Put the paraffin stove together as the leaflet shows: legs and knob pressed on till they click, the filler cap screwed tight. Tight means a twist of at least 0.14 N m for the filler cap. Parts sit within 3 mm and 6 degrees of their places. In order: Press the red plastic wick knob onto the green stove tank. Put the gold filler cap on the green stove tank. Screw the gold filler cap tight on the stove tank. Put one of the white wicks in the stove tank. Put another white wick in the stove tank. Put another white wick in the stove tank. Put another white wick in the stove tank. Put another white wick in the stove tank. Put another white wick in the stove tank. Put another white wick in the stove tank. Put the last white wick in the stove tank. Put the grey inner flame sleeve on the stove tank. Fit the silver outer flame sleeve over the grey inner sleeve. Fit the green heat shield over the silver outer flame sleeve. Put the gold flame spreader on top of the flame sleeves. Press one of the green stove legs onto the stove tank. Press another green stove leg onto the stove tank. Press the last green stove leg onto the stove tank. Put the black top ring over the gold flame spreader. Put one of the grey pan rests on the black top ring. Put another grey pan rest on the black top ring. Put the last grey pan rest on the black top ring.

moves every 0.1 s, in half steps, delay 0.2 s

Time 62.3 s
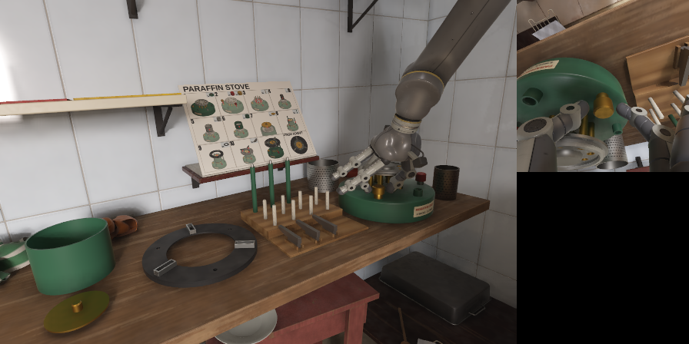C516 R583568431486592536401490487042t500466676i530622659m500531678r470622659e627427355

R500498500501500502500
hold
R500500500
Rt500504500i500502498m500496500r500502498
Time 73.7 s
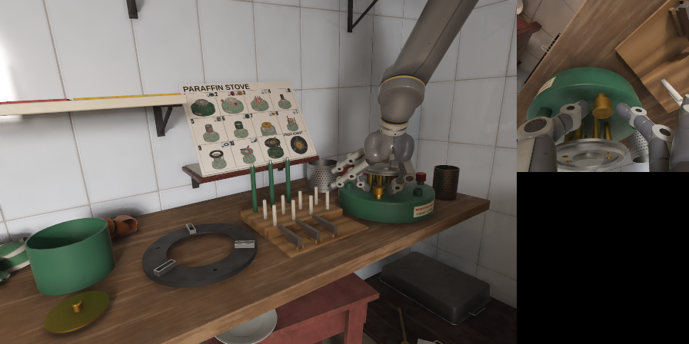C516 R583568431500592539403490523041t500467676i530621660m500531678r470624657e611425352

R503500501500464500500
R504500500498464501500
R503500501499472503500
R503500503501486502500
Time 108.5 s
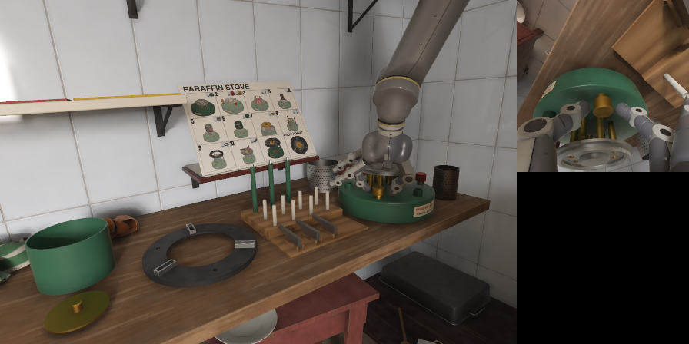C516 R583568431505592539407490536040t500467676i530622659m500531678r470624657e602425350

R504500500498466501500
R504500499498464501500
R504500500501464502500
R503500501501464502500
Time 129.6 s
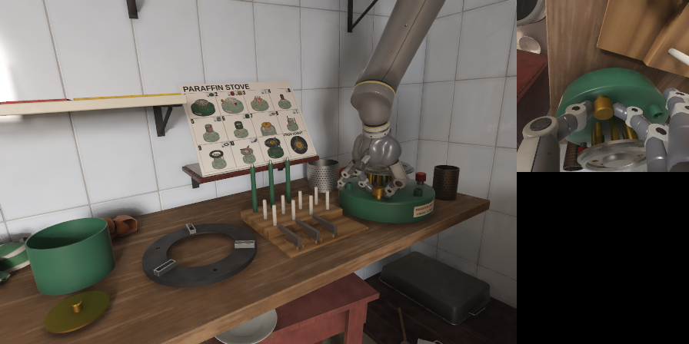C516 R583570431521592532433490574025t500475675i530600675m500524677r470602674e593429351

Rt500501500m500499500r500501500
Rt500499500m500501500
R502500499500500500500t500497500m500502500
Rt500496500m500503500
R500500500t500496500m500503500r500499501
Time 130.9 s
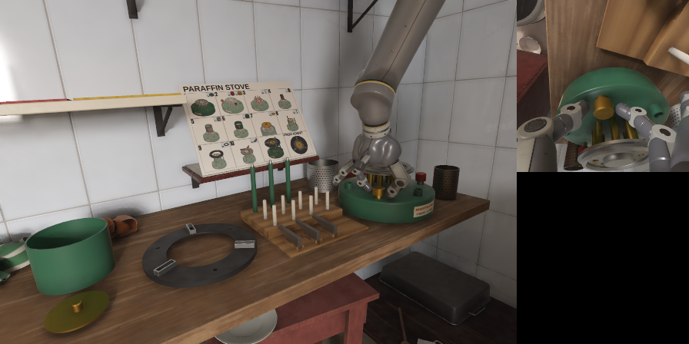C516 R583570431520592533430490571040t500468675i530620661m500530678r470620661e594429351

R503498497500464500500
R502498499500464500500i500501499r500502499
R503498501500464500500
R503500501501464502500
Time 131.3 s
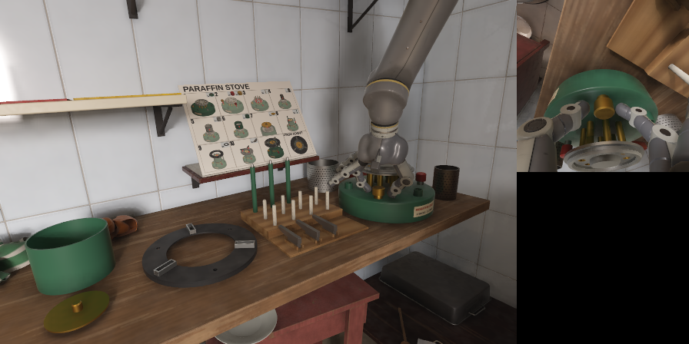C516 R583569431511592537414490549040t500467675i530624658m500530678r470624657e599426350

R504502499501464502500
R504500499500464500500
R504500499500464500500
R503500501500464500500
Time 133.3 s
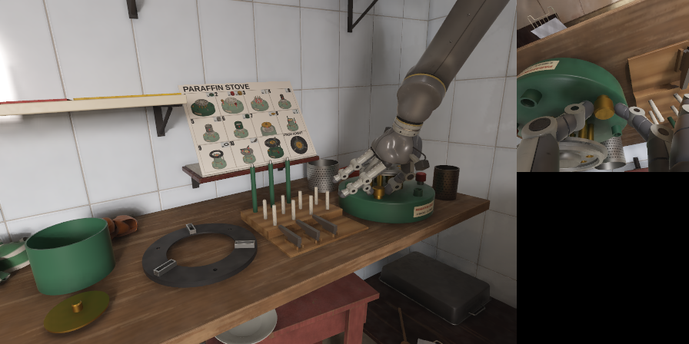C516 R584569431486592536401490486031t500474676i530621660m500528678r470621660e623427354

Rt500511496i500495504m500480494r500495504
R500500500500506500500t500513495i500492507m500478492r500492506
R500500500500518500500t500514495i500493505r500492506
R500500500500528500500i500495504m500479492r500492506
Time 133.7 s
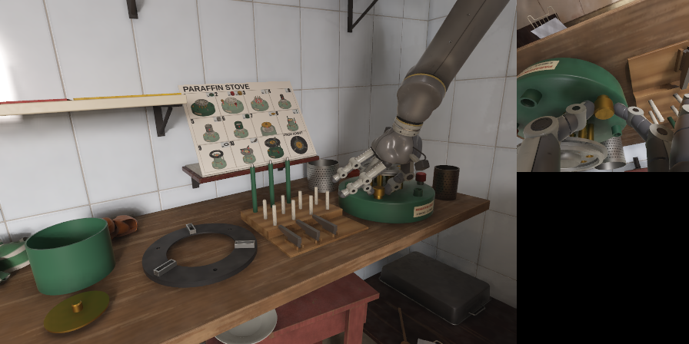C516 R584569431486592536401490486026t500476675i530619662m500525678r470621660e623427354

R498500501500532500500i500495503r500492505
R498500501500532500500i500493504r500492505
R498498501500532500500i500495503r500492505
R498498501500532500500i500494504r500492505
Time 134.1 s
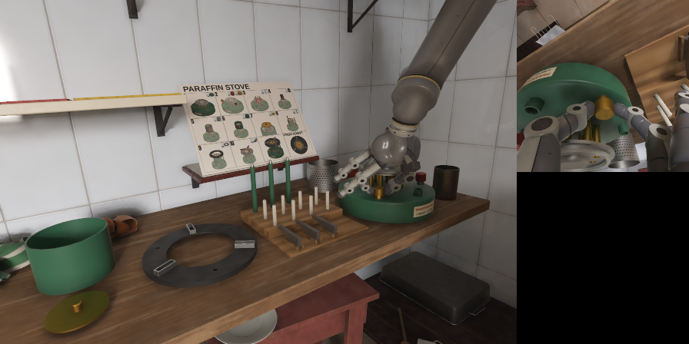C516 R584569431492592538401490505025t500477675i530611668m500525677r470612667e614425353

R498498501500532500500i500493504r500492505
R498500501502532499500i500495503r500491504
R498500501502532499500
R498500501500532500500i500499500r500495502
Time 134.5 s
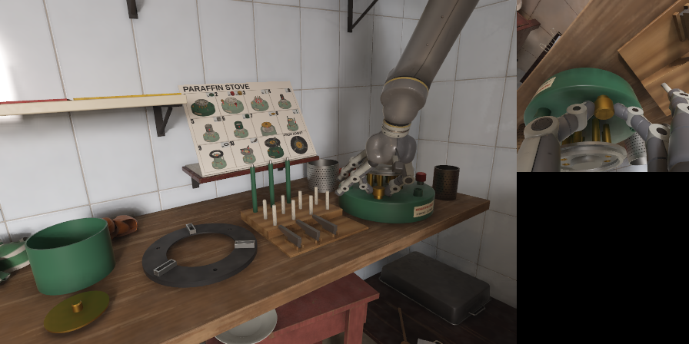C516 R583569431503592539406489532025t500477675i530602674m500525677r470601673e601426350

R499500503500530500500
R499500503500530500500
R499500503500532500500i500497501
R499500503500532500500
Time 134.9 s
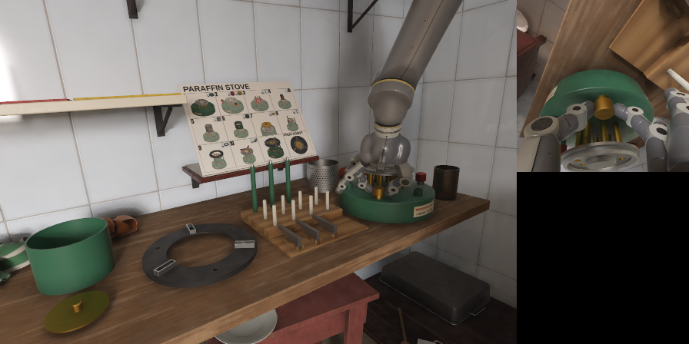C516 R583569431512592537416489553025t500477675i530600674m500525677r470595676e595427350

R499498503500532500500i500496502
R501498502500526500500
hold
hold
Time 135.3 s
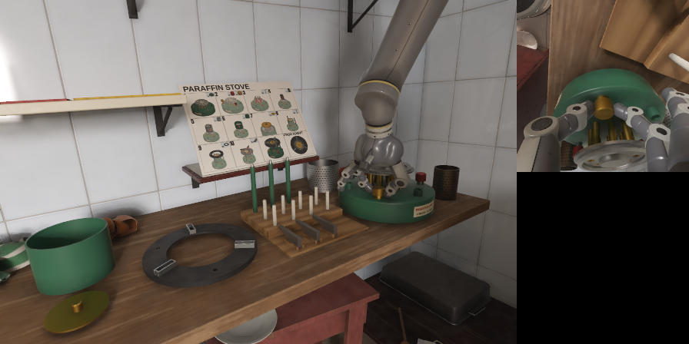C516 R583569431520592533431490572025t500476675i530596676m500525677r470595676e591429351

Rt500510497i500499500m500483495
Rt500504499m500493498
Rt500499500i500501500m500501500
Rt500498500m500502500
Rt500497500i500501500m500503500
Rt500496500m500503500
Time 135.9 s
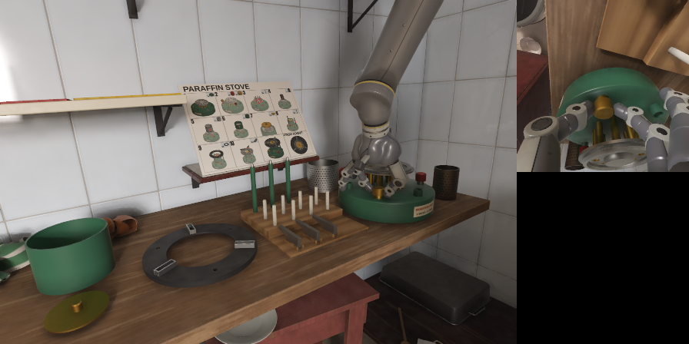C516 R583569431522592532433490574027t500475675i530595676m500526678r470595676e591429351

Rt500493500i500512493m500504500r500513493
Ri500520487m500502500r500520489
Ri500520487r500520488
Ri500516489r500515490
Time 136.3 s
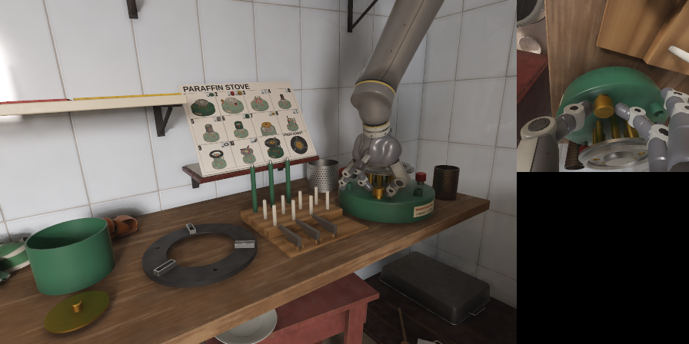C516 R583569431521592533433489574037t500470676i530601673m500530678r470601673e591429351

Ri500510493r500512491
R500500500500486500500i500507494
R502500499500472500500i500504497r500505496
R504500499500466500500r500502498
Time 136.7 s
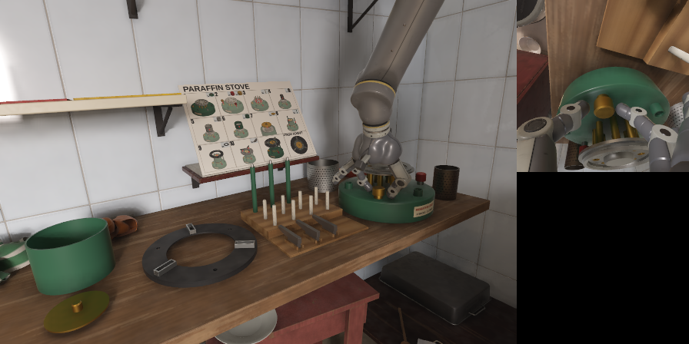C516 R583569431521592533432489573040t500467676i530621660m500531678r470621660e592429350

R504500499500464500500
R502500499500464500500
R502500499500462500500
R502500499500464500500
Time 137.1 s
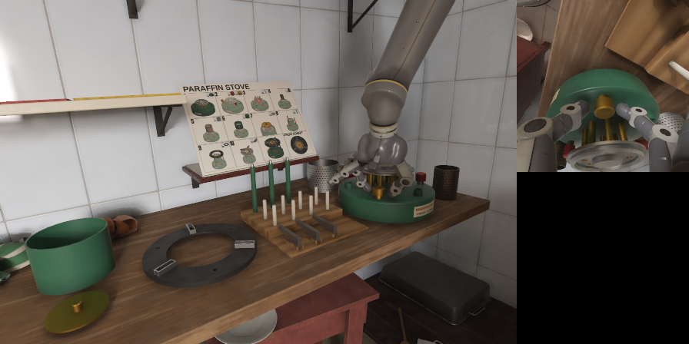C516 R583569431512592537415490552040t500467676i530624657m500531678r470624657e597427350

R504500499500464500500
R504498500501464502500
R504498500501464502500
R502500499498466501500
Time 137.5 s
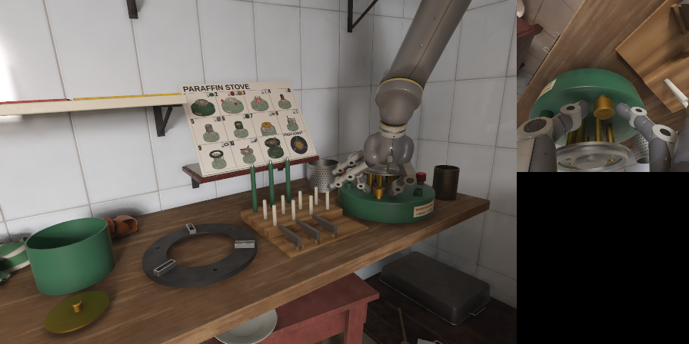C516 R583569431501592539404490526040t500467676i530624657m500531678r470625657e605425350

R501500502498466501500
R503500501500464500500
R504500500501466502500
R502500499499478503500
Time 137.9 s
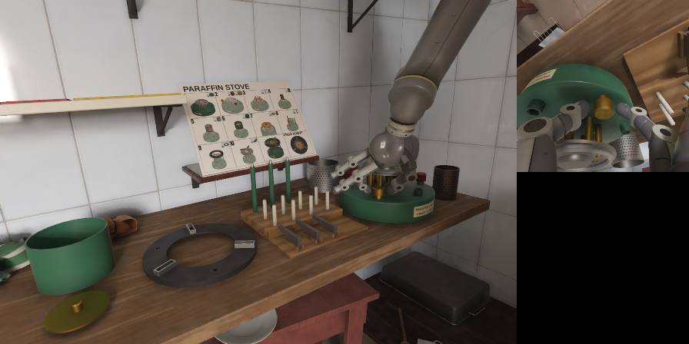C516 R584569431491592538400490500040t500467676i530624657m500531678r470625657e617426353

hold
hold
hold
Rt500503500m500497500
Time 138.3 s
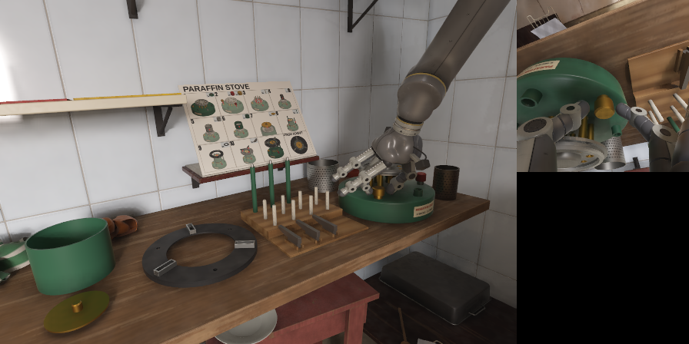C516 R584569431485592536402490486040t500467676i530624657m500531678r470625657e624427354

Rt500510500m500490500
Rt500503500m500495499r500499501
Rm500499500r500501500
Rt500504500
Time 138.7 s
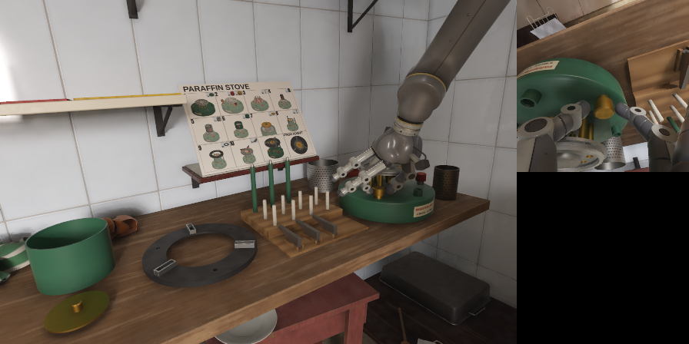C516 R584569431485592536402489486035t500469676i530624657m500528678r470625657e624427354

hold
Rr500499501
Rt500501499m500497499
Rt500505498i500497502m500488497r500497502
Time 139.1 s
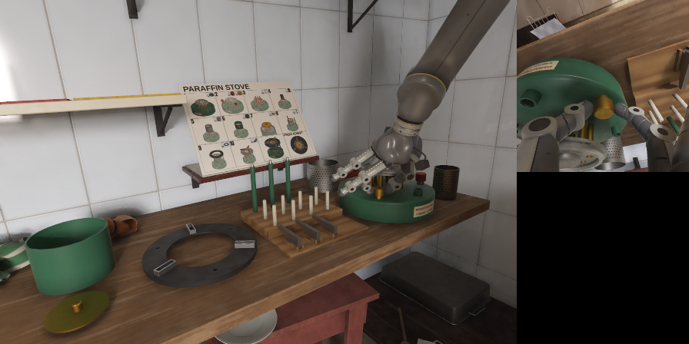C516 R584569431485592536402489486030t500474676i530624657m500527678r470625657e624427354

R500500500t500511496i500493506m500480493r500494505
Rt500513495i500493506m500478492r500492506
R502500499500512500500t500514495i500492506r500492506
R500500500500526500500i500492506r500492506
R497498499500532500500t500512496i500492506m500479492r500492505
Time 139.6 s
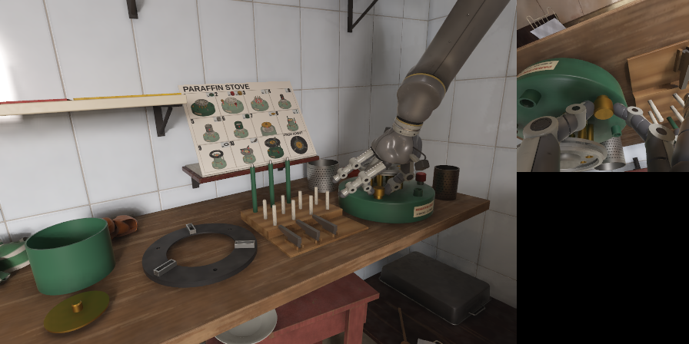C516 R584569431485592536402489486026t500476675i530619662m500524677r470619662e624427354

R497498499502532499500i500492505r500492505
R500500500501532497500i500492505r500492505
R498498501499532498500i500493504r500492505
R500498500500532500500i500493504r500492505
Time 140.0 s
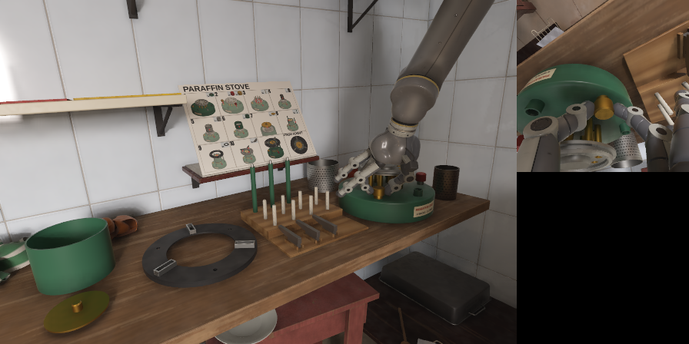C516 R583569431494592539401489511025t500476675i530608670m500525677r470608669e608425351

R501500502500532500500i500494503m500479493r500491504
R500500500500532500500e471504498
R500498500500530500500i500496502r500495502
R501500502500530500500i500496502
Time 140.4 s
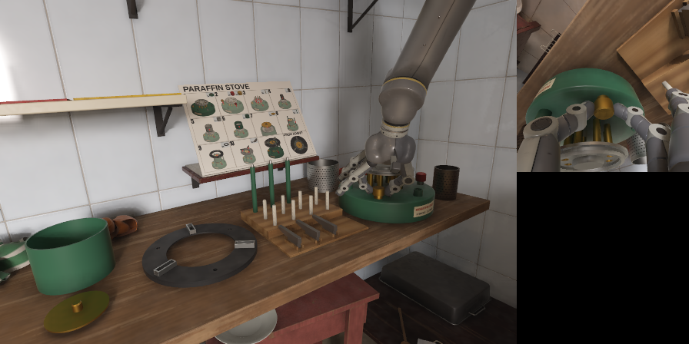C516 R583569431504592538407490535025t500476675i530600674m500525677r470598675e601426350

R501500502501532497500
R501500502499532498500
R501500502500532500500
R501500502500532500500
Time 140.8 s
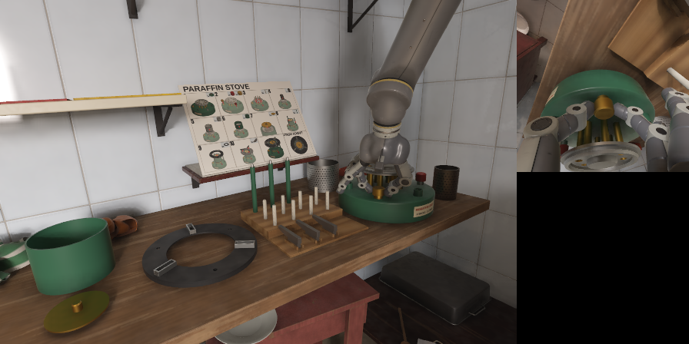C516 R583569431512592537416490553025t500476675i530597676m500525678r470595676e596427350

R501500502500530500500
R501500502500520500500
R503500501
hold
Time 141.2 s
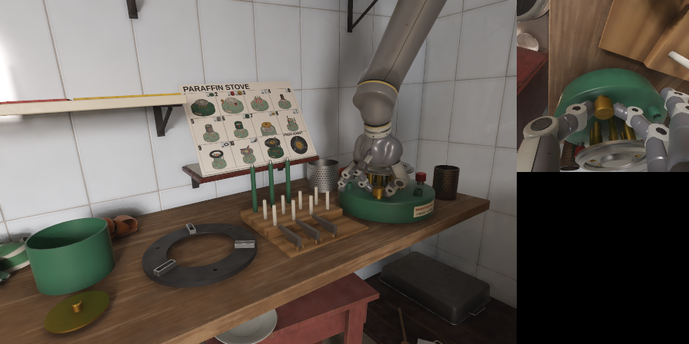C516 R583569431521592533433490573025t500476675i530596676m500525678r470595676e591429351

hold
R500500500500500500500
hold
hold
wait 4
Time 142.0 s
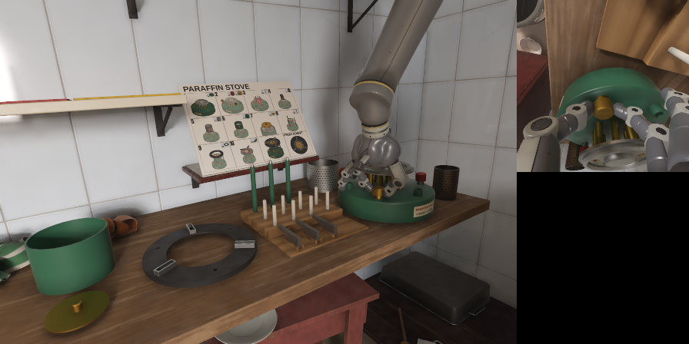C516 R582569431522592532434490574026t500475675i530595676m500525678r470595676e591429351

hold
Rt500509497i500499500m500484494
Rt500503499m500494498
Rt500499500i500501500m500501500
Rt500498500i500501500m500502500
Rt500497500m500503500
Rt500496500m500504500
Rt500493500i500514492m500504500r500514493
Ri500520487r500520489
Ri500520487r500520488
Ri500516489r500516489
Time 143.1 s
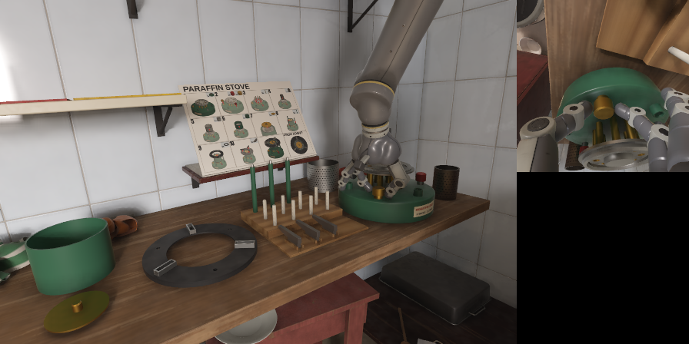C516 R583569431522592532434490574035t500471675i530598675m500530678r470597675e591429351

R500500500500498500500i500510492r500511491
R502500499500484500500t500500501i500507495r500508494
R504500499500470500500
R506500500500464500500r500504496
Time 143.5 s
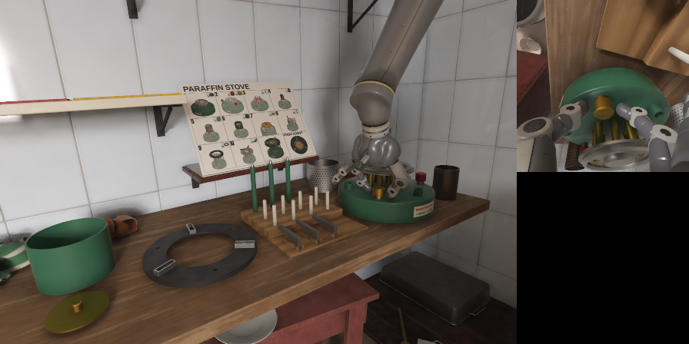C516 R582570431521592533432490573041t500467675i530621660m500531678r470621660e592429351

R504500500500462500500i500501499r500502498
R502500499500464500500
R502498499500464500500
R502498499501464502500
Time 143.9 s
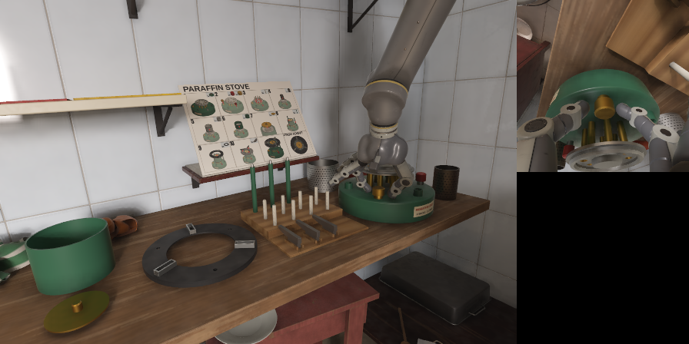C516 R583570431512592537415490551041t500467676i530624657m500531678r470624657e597427350

R504500499501464502500
R504500500500464500500
R504500500500464500500
R504500500498466501500
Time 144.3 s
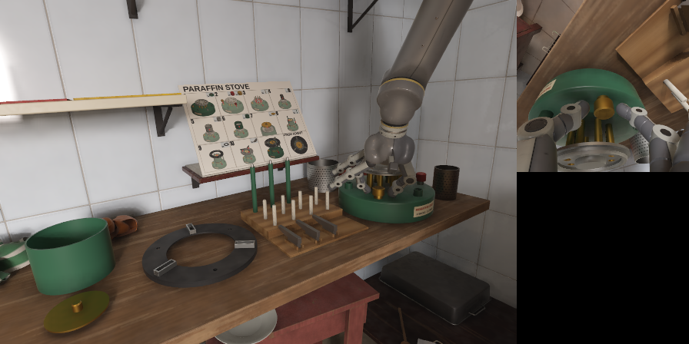C516 R583569431502592539405490529041t500467676i530624657m500531678r470624657e602425350

R503500501498466501500
R503500501501464502500
R502500499501466502500
R502498499501480502500
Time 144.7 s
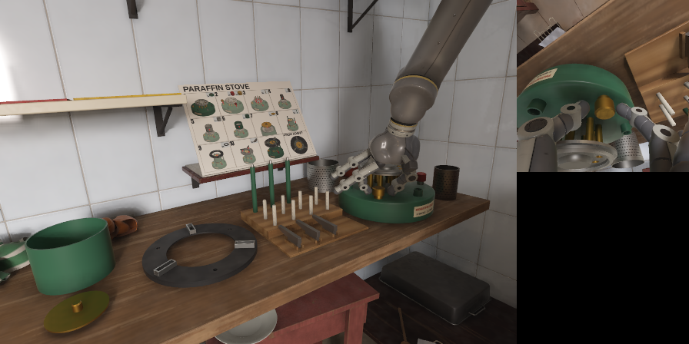C516 R584569431491592538400490499041t500467676i530624657m500531678r470624657e617426353

hold
R498500501498500501500
hold
hold
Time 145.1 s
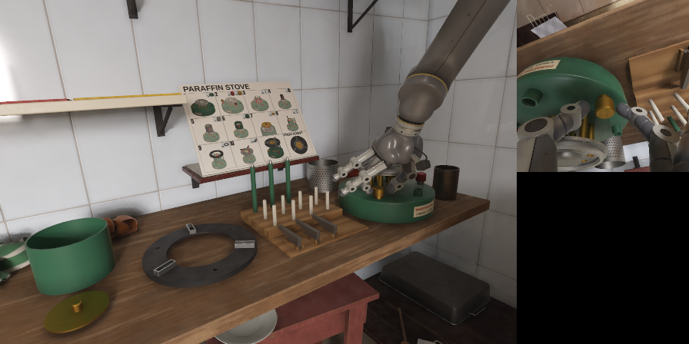C516 R584569431485592536402490486041t500467676i530624657m500531678r470624657e623427354

Rt500505500m500496500
R499500498t500506500m500489500
Rm500490500
Rt500506500m500499500
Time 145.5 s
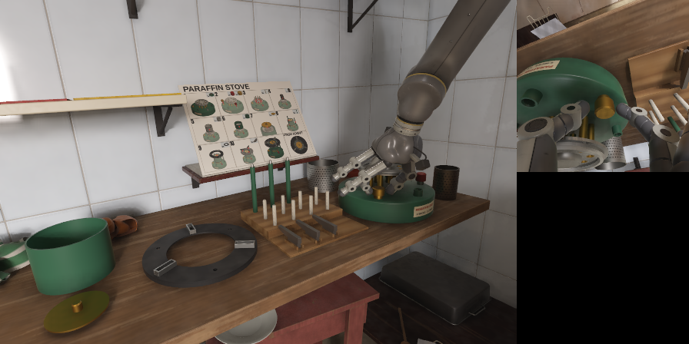C516 R584569431485592536401490486040t500468676i530624657m500531678r470624657e624427354

Rt500506500m500502500
Rt500503499i500499501m500493498r500499501
Rt500507497i500494505m500483495r500493505
Rt500511495i500493506m500474491r500493506
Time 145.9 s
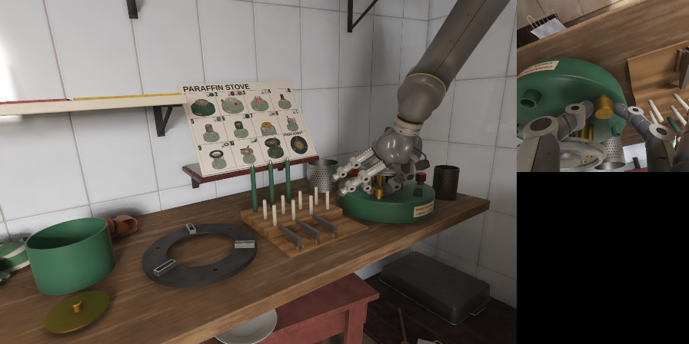C516 R584569431485592536401490486029t500475676i530624657m500528679r470624657e624427354

R500500500500502500500t500512495i500492506r500492506
R502500499500514500500t500513495i500492506m500476491r500492506
R500500500500526500500i500492506r500492506
R500498500500532500500t500512496i500492505r500492505
